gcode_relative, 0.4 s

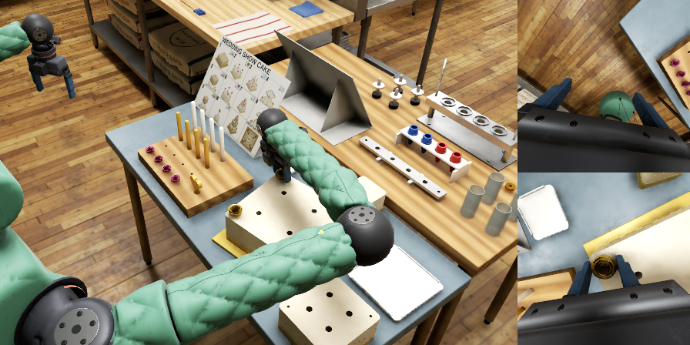R 853 -166 129, 20 -7 -98, -35 -94 0, 44. L 643 562 269, 0 0 -100, 25 -97 0, 110. Base. Camera -151 -743 1151, 63 41 -66, 56 -83 1

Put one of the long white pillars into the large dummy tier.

T1 G91 G1 X-2.4 Y-10.6 Z38.8 A0.0 B0.0 C0.0 S49.5
T2 G91 G1 X37.3 Y-73.9 Z-4.9 A-0.1 B0.1 C-5.3 S93.8
